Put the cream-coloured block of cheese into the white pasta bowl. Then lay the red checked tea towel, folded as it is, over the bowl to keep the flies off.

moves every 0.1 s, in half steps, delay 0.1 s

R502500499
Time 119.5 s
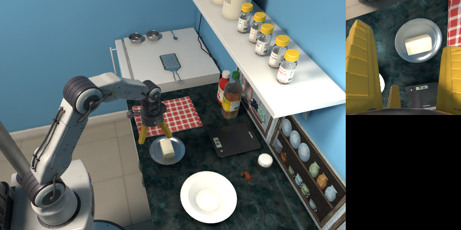C547 R479730442500600500475500597101e436637403

R507508508
R514520525500502500500
R522536541
R529552549500502500500
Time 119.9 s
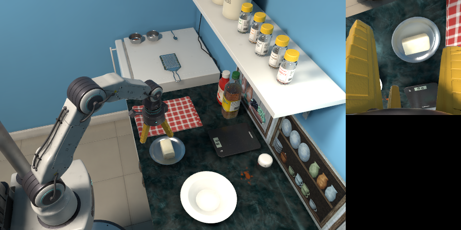C547 R481733446500600500476500597101e437639405

R529562549
R525562544502502499500
R519550534
R513538521
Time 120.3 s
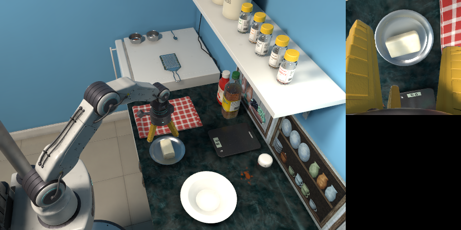C547 R487747457500600499478500597101e445654416

R508522512
hold
hold
hold
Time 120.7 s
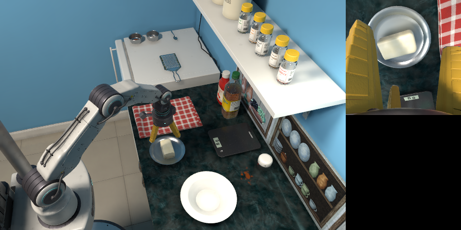C547 R488750458500600500477500597101e446657417

hold
R500500497
R502504496
R506518495500498500500
R513538494500496500500
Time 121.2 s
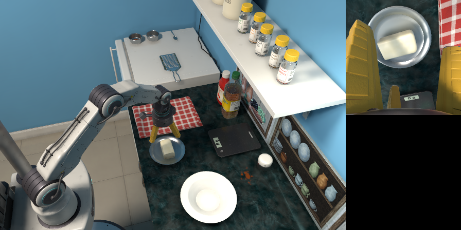C547 R488751458500600500477500597101e446657417

R518558493500496500500
R516570491
R510570494500498500500
R505558496
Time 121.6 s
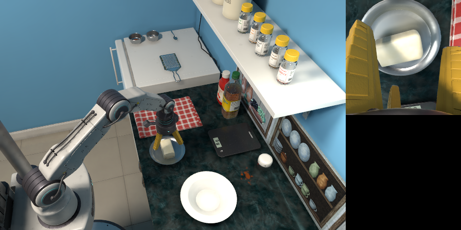C547 R492766457500600500475500597101e452667419

R502542499
R499528498502500499500
R499512498
hold
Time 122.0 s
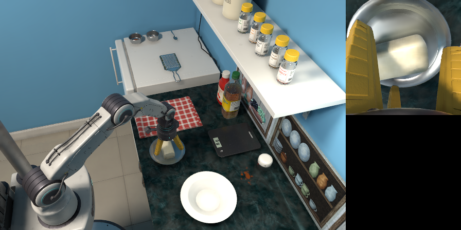C547 R492772457500600500475500597101e453671420

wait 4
R500498497
hold
hold
R500500497500500500460
R500500497500500500460
R500500497500500500460
hold
hold
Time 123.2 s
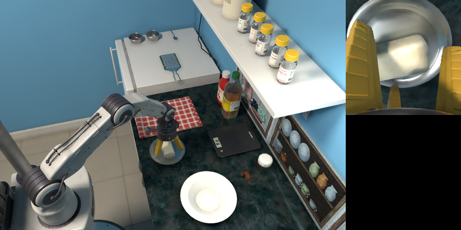C547 R492772456500600500475500597101e453671420

R499498498
R499498498500500500460
R500498500500500500460
R502500499500500500460
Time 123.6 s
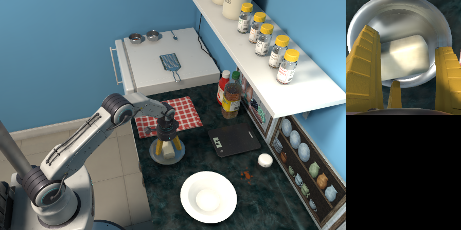C547 R492772456500600500475500597084e453671420

R500500497500500500460
R500500497500500500460
R499498498500500500460
R499500498500500500490
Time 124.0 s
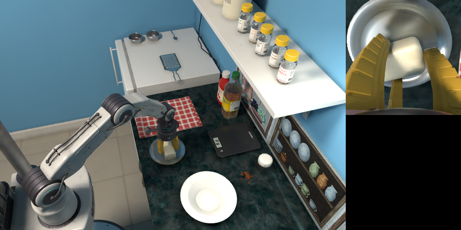C547 R492772456500600500475500597060e453671420

R499500498500500500490
R500500497500500500490
hold
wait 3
R502474499
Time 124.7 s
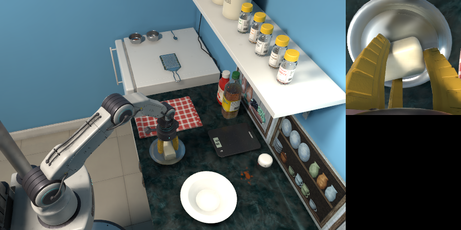C547 R492772456500600500475500597059e453671420

R502446496
R513420484502504499500
R522416465500508500500
R540438439500514500500
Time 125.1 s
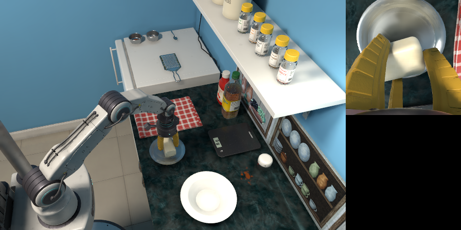C547 R493760454501600500476500597059e451662416

R555468420500520500500
R563490411500522500500
R565498410500524500500
R563502408500524500500
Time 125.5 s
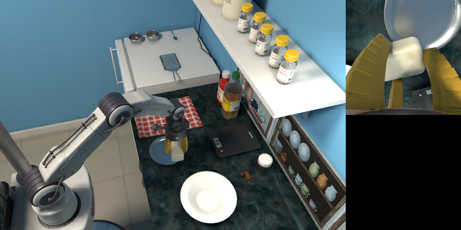C547 R503754440500600500489500599059e456659408

R563502408500522500500
R562502407500522500500
R563502408500524500500
R563506408500524500500
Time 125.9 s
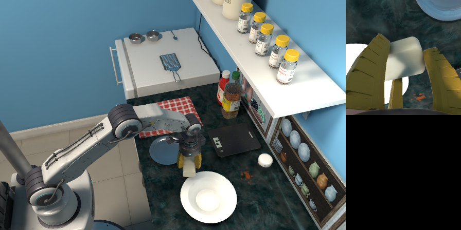C547 R519755418500600500508500600059e466663394

R563508411500522500500
R556510418500520500500
R548510430502518499500
R536510447500514497500
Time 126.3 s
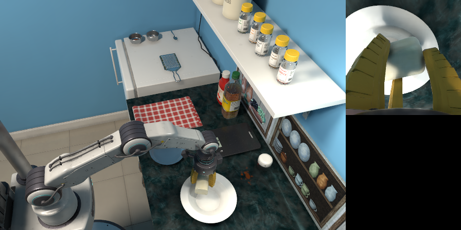C547 R532757399499600500524500597059e472672384

R524506463500510500500
R513502481
hold
hold
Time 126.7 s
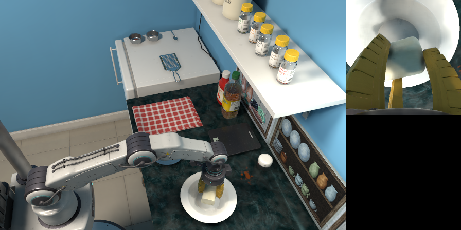C547 R536758393500600500530500595059e474676382

R497498500
hold
R499500498
R500516500
